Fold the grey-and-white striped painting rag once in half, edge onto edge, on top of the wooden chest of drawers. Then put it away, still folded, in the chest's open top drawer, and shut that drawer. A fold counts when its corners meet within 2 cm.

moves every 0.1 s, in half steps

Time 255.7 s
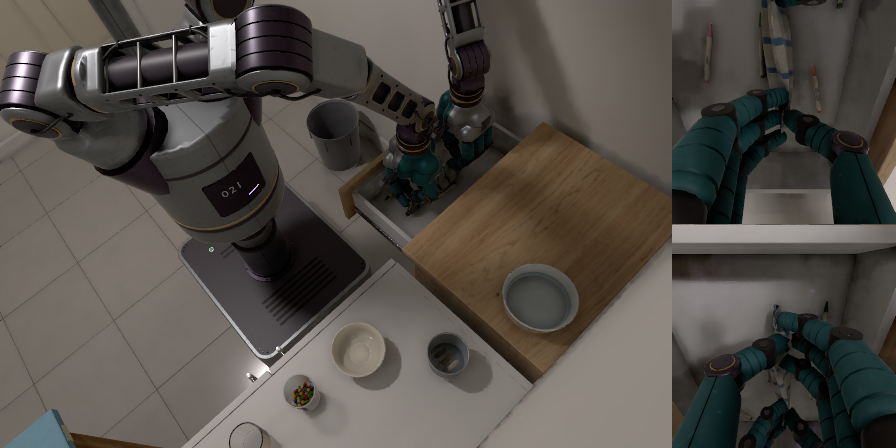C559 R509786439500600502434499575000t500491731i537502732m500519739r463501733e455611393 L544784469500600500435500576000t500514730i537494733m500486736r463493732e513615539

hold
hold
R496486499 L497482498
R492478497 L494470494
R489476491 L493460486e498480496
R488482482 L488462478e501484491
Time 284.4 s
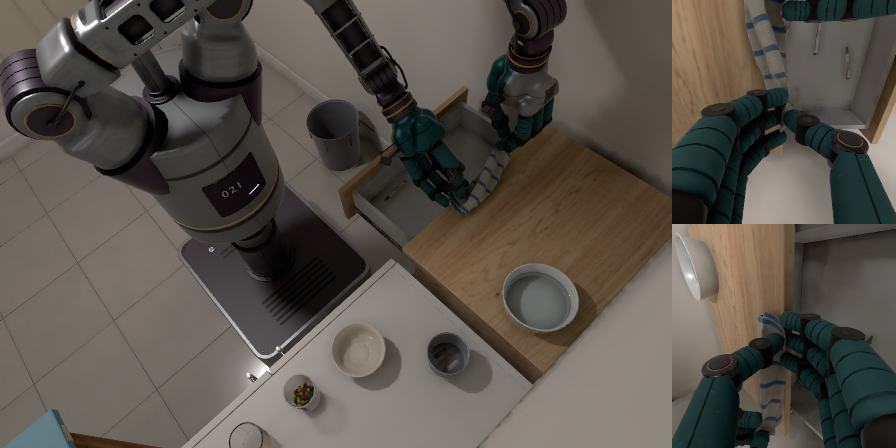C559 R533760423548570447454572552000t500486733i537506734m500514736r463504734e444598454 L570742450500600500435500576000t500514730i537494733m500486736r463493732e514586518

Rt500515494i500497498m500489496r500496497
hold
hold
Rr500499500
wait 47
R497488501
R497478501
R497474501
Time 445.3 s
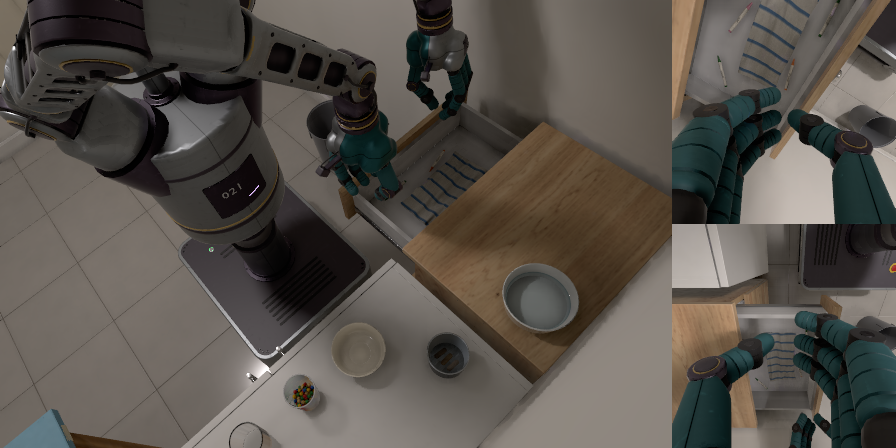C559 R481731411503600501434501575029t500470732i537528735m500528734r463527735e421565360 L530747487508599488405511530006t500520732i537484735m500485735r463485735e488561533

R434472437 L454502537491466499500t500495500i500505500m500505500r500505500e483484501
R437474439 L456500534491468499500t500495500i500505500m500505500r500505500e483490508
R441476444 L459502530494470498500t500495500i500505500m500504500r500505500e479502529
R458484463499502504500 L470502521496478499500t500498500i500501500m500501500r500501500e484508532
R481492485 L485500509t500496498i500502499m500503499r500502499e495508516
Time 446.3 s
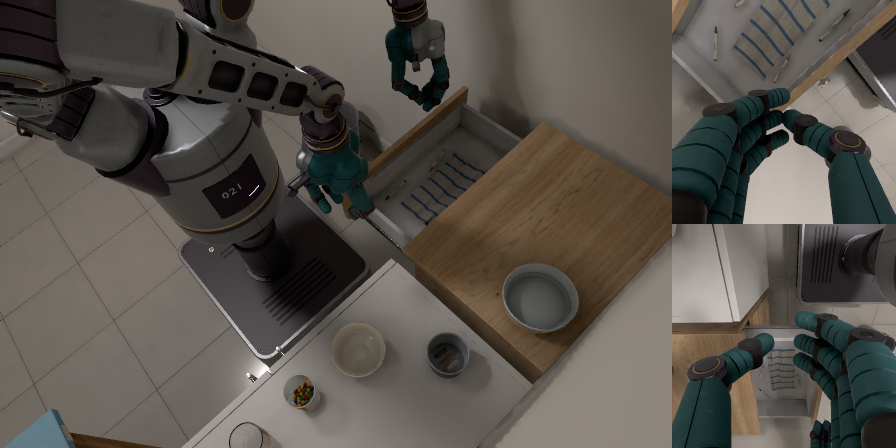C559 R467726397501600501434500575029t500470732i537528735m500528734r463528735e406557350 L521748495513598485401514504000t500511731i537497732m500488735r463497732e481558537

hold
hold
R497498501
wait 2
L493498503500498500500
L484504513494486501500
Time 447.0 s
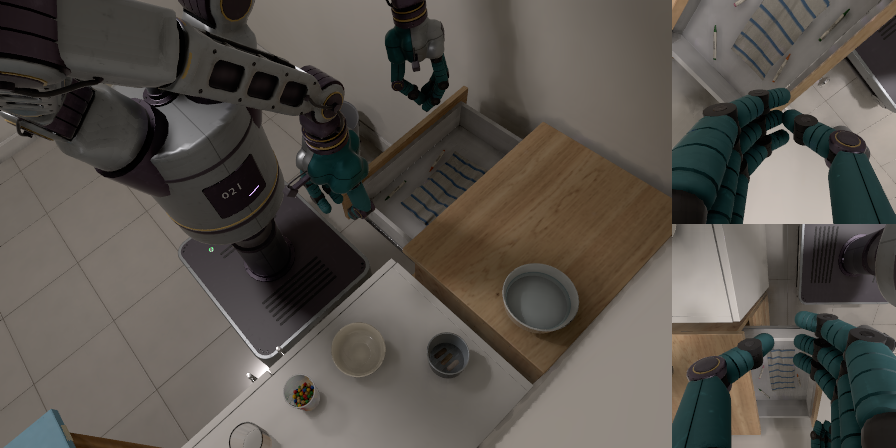C559 R467726397501600501434500575029t500470732i537528735m500528734r463528735e406557350 L520748495513598485401513502000t500511731i537497732m500488735r463497732e481559538

L474512526490474501500
L466516533486468500500e459536576
R496496502 L465514535484466499500e450538580
L465514532484466499500e443540582
L467514531486468500500e433548588
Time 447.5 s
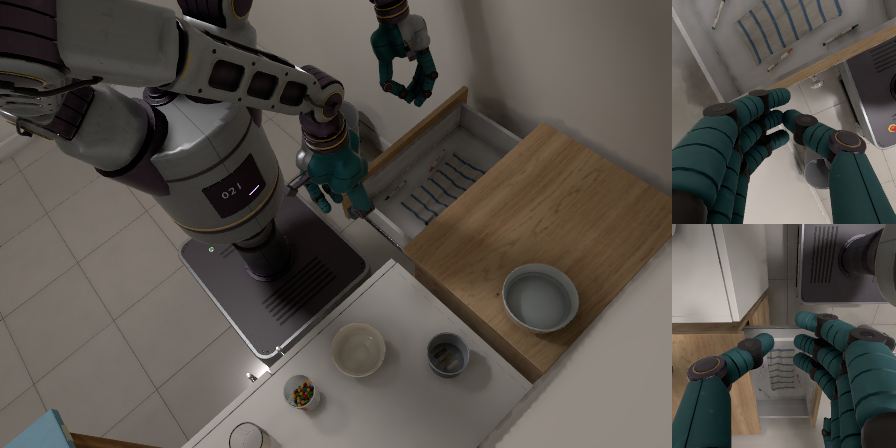C559 R467726398500600501434500575029t500470732i537528735m500528734r463528735e406557350 L512752503518596477405510470000t500511731i537497732m500488735r463497732e470566555

L469514532486468500500e423554588
L470514531486468500500e420552579
L475512524488474500500e439540556
L482510517491480499500e467526531
L487508513494484498500e487514516
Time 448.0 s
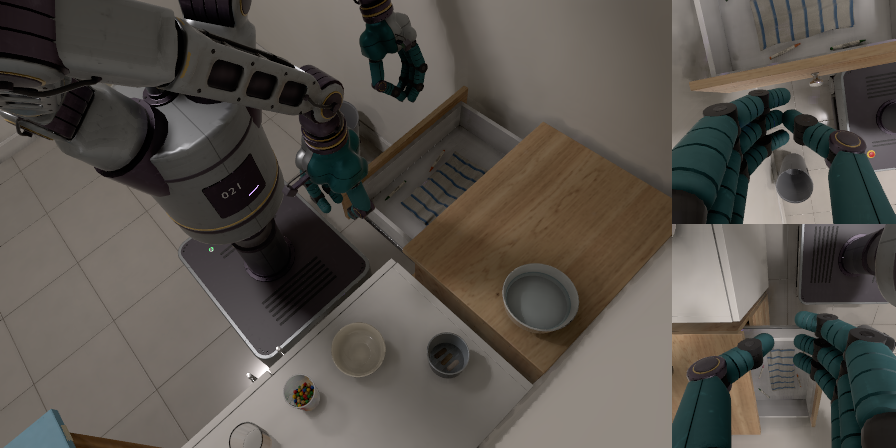C559 R467726398501600501434500575029t500470732i537528735m500528734r463528735e406557350 L507756509523593472414505449000t500511731i537497732m500488735r463497732e453576571

L485512512493484500500e495514511
L482530512493482500500e495536523
L481550514490482501500e492562538
L487572508491484499500e494594549
L493588503493486500500
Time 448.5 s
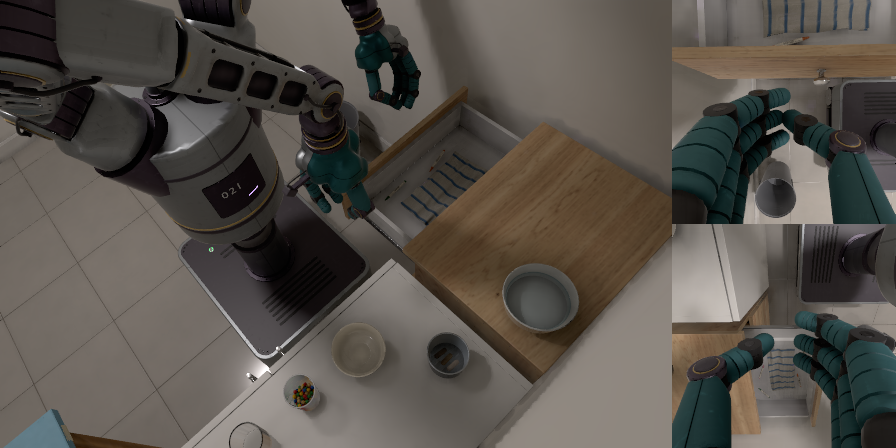C559 R467726398501600501434500575029t500470732i537528735m500528734r463528735e406557350 L503771512527591468424500435000t500511731i537497732m500488735r463497732e450589580

L505586489496490499500
L516568479496492499500
L523536472
L524508470
L515496481
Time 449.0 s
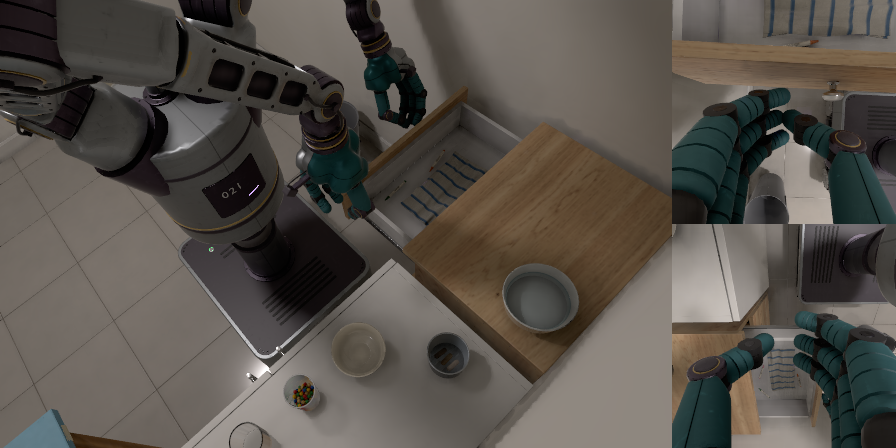C559 R467726398501600500434500575029t500470732i537528735m500528734r463528735e406557350 L509784506529590466427498431000t500511731i537497732m500488735r463497732e454610585

hold
hold
hold
hold
hold
L501496498
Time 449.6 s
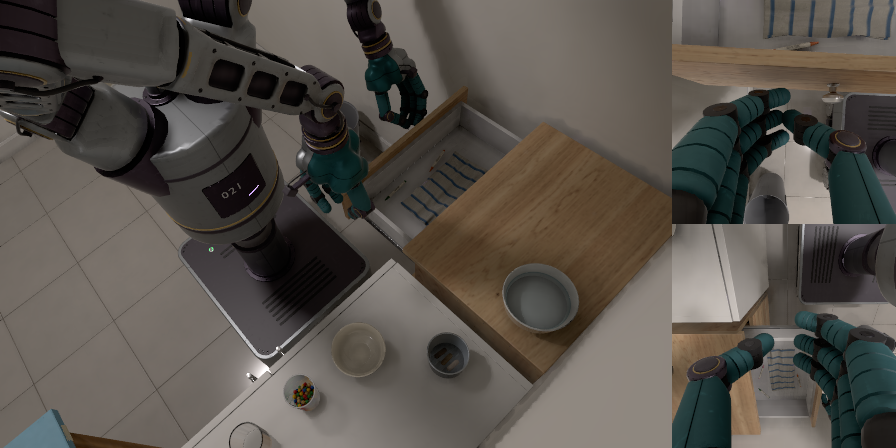C559 R467726398501600500434500575029t500470732i537528735m500528734r463528735e406557350 L509784506529590467428498431000t500511731i537497732m500488735r463497732e456610584

hold
hold
hold
L502496494
L508496488
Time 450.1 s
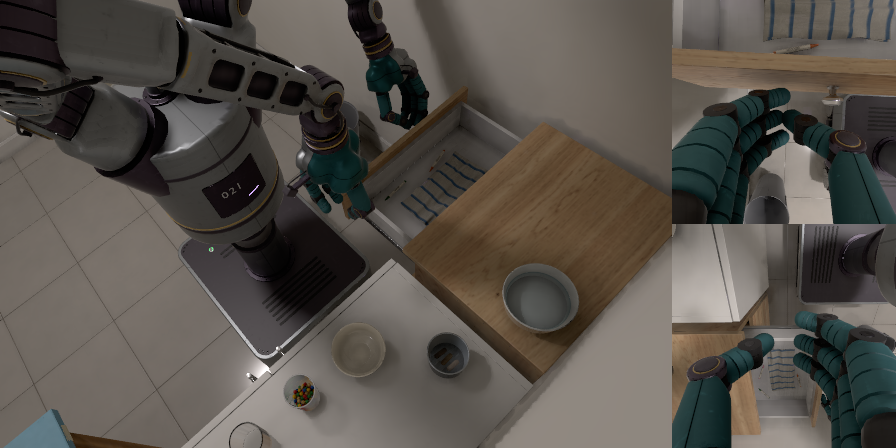C559 R467726398501600500434500575029t500470732i537528735m500528734r463528735e406557350 L510783505529590467427498431000t500511731i537497732m500488735r463497732e457610584

L513498484
L515498484
L516496479
L520494473
L525494469
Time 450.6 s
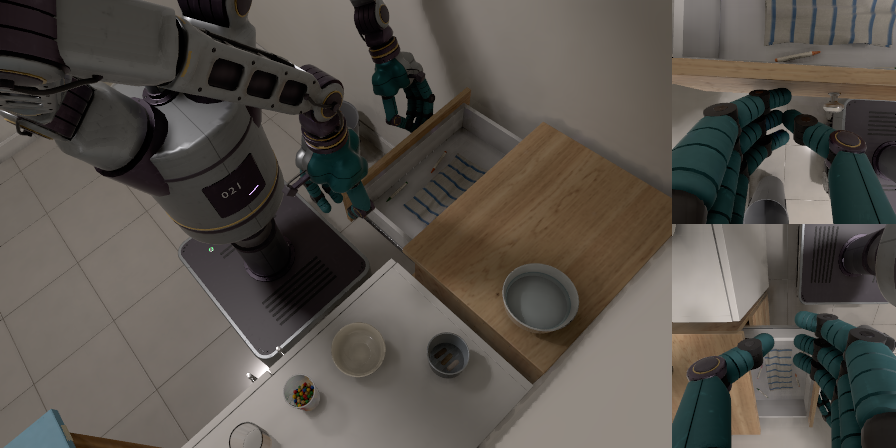C559 R467726398501600500434500575029t500470732i537528735m500528734r463528735e406557350 L514784501529590467428498431000t500511731i537498731m500488735r463497732e463610582

R498498499 L528494465
L529494464
L530494465
L532494462
L535494461
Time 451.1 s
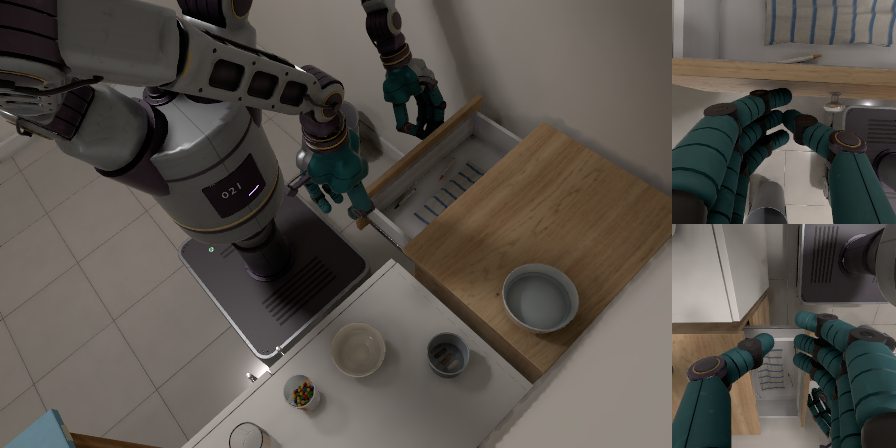C559 R467726398501600500434500575029t500470732i537528735m500528734r463528735e406557350 L522784492528590467428498431000t500511731i537499731m500488735r463497732e473611577

L537494458
L539494456
L539494456e536518478
L540494457e537514476
L539494459
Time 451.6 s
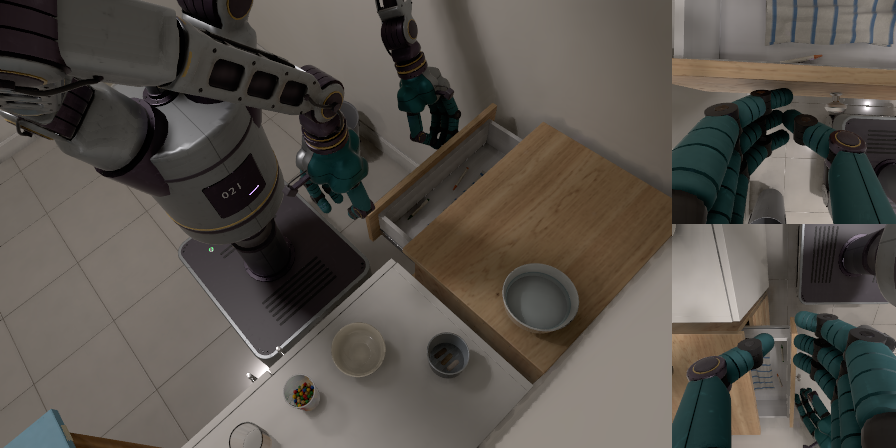C559 R467726398501600500434500575029t500470732i537528735m500528734r463528735e406557350 L532784482528590467427498431000t500511731i537500730m500488735r463497732e483613570

L540494457
L539494456
L540494457
L539494459
L539494459
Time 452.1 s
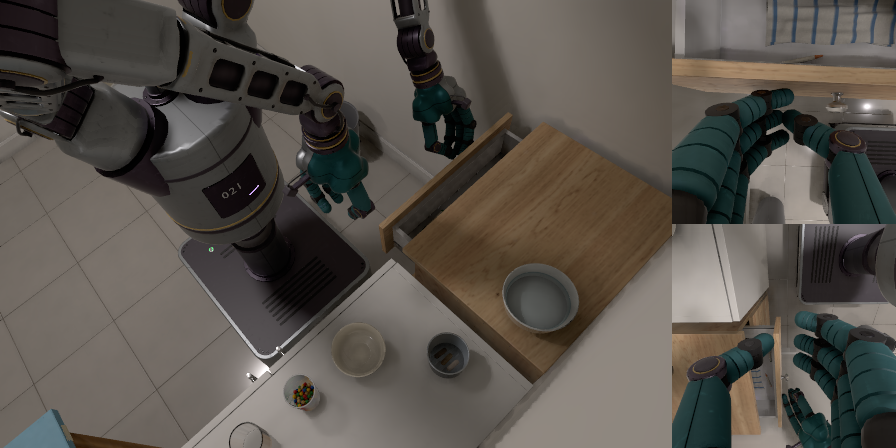C559 R467726398501600500434500575029t500470732i537528735m500528734r463528735e406557350 L540784473528590467427498431000t500511731i537502729m500488735r463497732e494614561

L538494460
L538494460
L537494462
L536494464
L532494466e524510475
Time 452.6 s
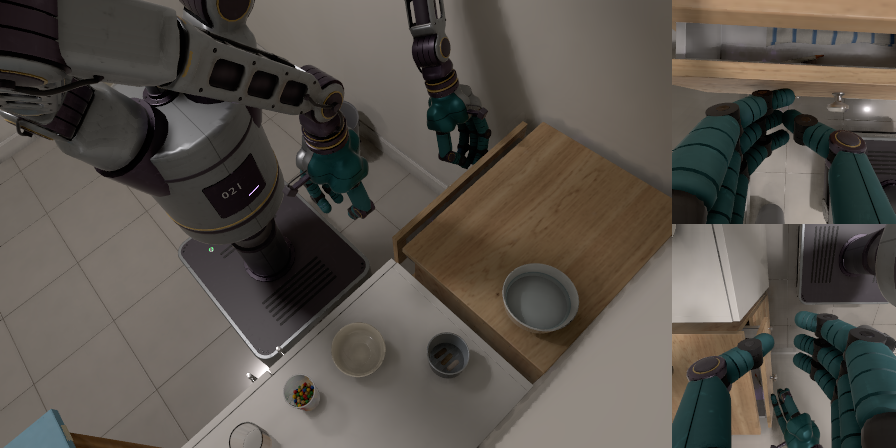C559 R467726398501600500434500575029t500470732i537528735m500528734r463528735e406557350 L549784464528590467427498432000t500511731i537503729m500488735r463497732e503614552

L531494468
L529494471
L528494473
L525494476
L524494478
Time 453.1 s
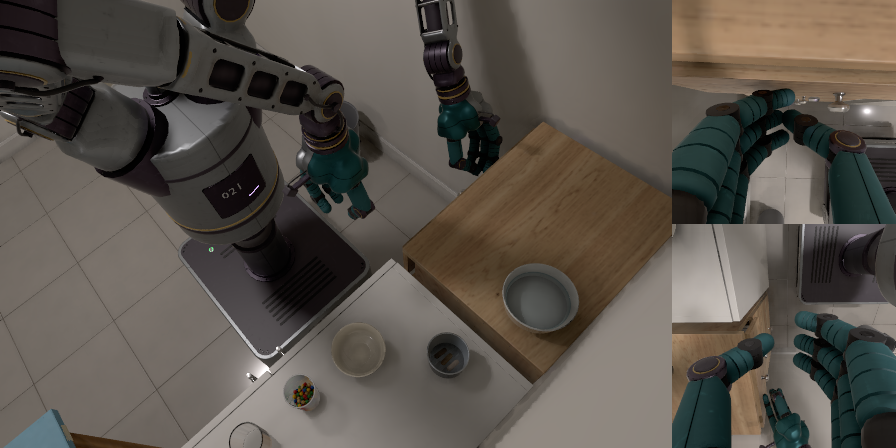C559 R467726398501600500434500575029t500470732i537528735m500528734r463528735e406557350 L555784457528590467427498432000t500511731i537503729m500488735r463497732e508614545

L520494480
L519494482
L517494485
L513494487
L508494491
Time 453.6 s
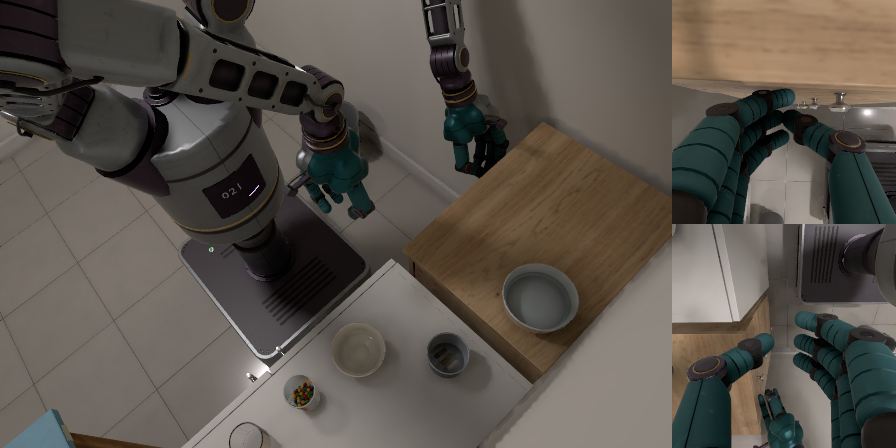C559 R467726398501600500434500575029t500470732i537528735m500528734r463528735e406557350 L559784453528590467427498432000t500511731i537503729m500488735r463497732e511614541

hold
hold
hold
hold
L506494494
L508494491
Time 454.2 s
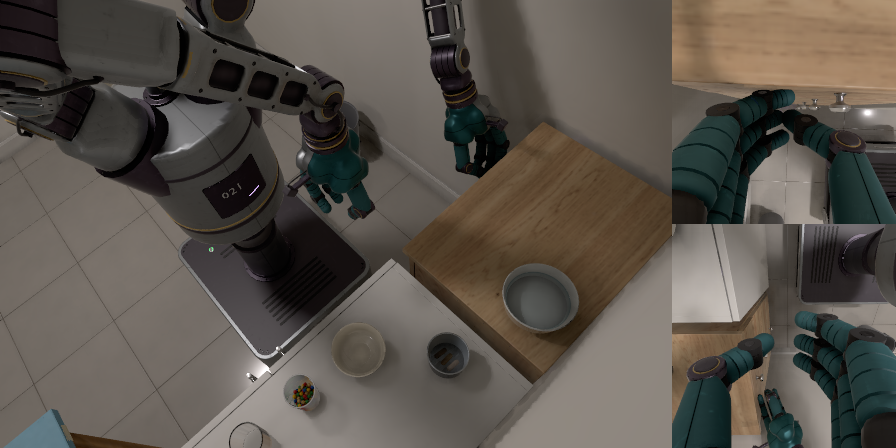C559 R467726398501600500434500575029t500470732i537528735m500528734r463528735e406557350 L560784453529590467427498432000t500511731i537503729m500488735r463497732e511614540

hold
hold
L503494495498498499500
L502494497
L492490509
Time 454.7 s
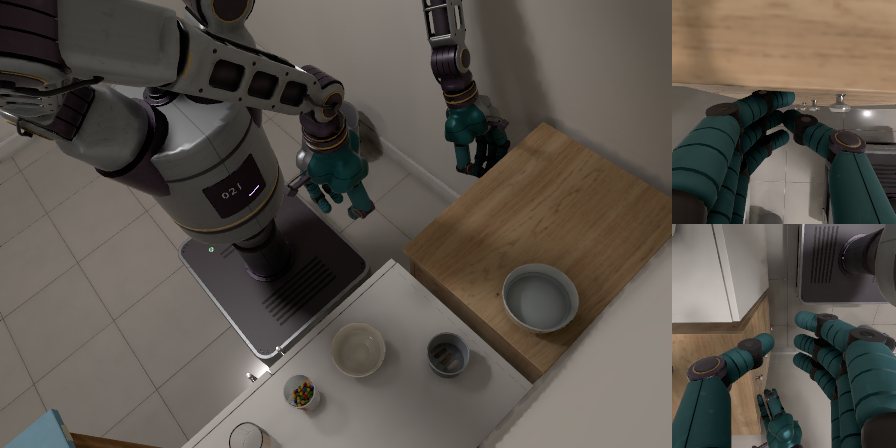C559 R467726398501600501434500575029t500470732i537528735m500528734r463528735e406557350 L560784452529590467428498431000t500511731i537503729m500488735r463497732e511615541

L477482523i500493503
L462470540t500499498i500489503m500501498r500492502
L455458547t500516500i500480502m500491499r500480502
L452446547t500525501i500471502m500482499r500471502
L455436547i500479501m500482500r500479501e452438533
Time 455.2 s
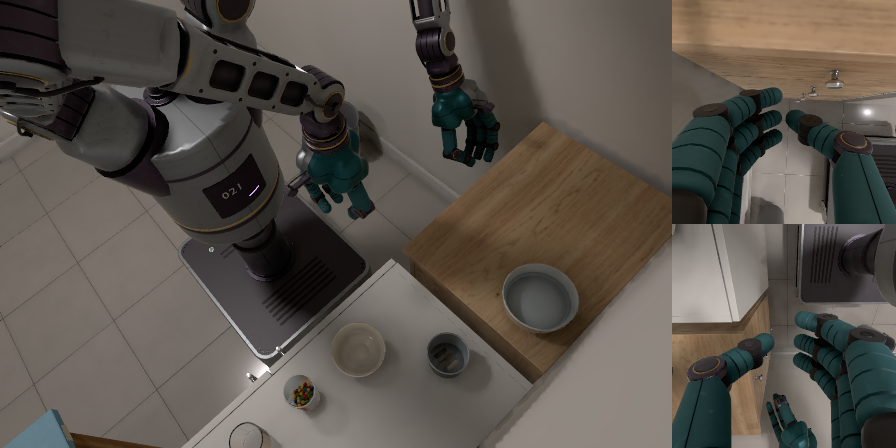C559 R467726398500600501434500575029t500470732i537528735m500528734r463528735e406557350 L551776462530590467428498431012t500522730i537480733m500481734r463480734e502606550

L455432547t500518501i500482501m500481501r500482501e450428525
L458434542e453428517
L474458526e472456506
Le495484497
L497500501
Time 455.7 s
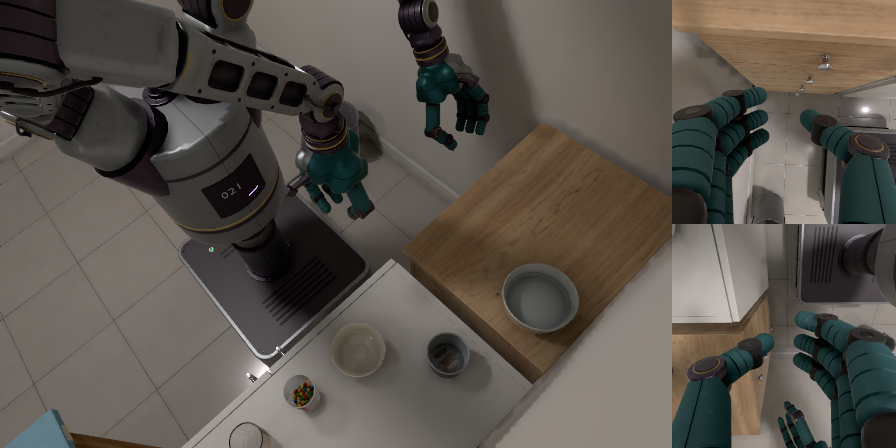C559 R466726398500600501434500575029t500470732i537528735m500528734r463528735e406557350 L543763471530590467428498430048t500540732i537463734m500463735r463463735e491592555

R498496499
hold
R496496499
L497494501
L497494501
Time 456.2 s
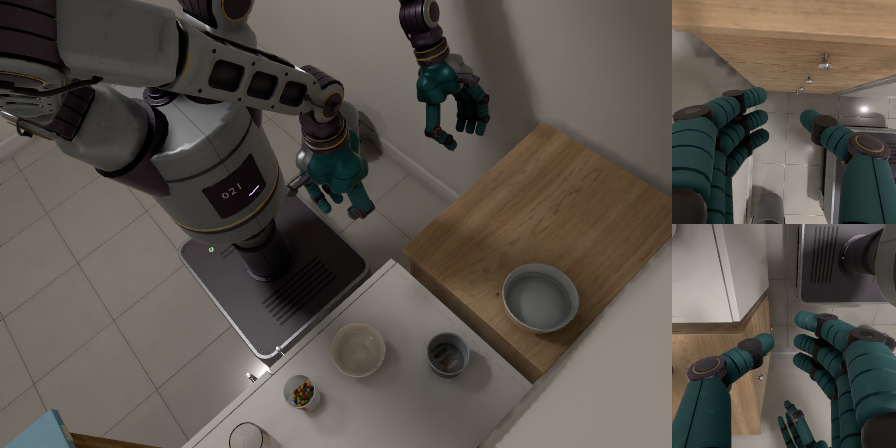C559 R467726398501600501434500575029t500470732i537528735m500528734r463528735e406557350 L543763471529590467428498431049t500540732i537462734m500462735r463462735e492592555

hold
hold
hold
hold
hold
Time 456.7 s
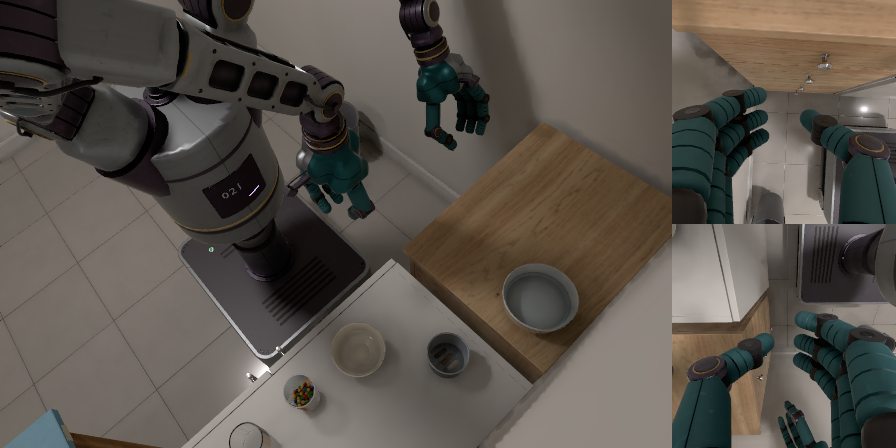C559 R467726398501600501434500575029t500470732i537528735m500528734r463528735e406557350 L543763471529590467428498431049t500540732i537462734m500462735r463462735e491591554

hold
hold
hold
hold
hold
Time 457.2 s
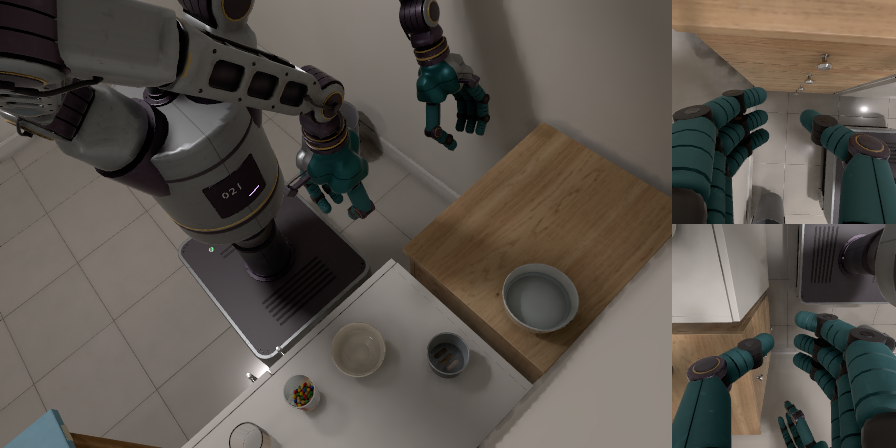C559 R467726398501600501434500575029t500470732i537528735m500528734r463528735e406557350 L543763471529590467428498431049t500540732i537462734m500462735r463462735e491591554

done
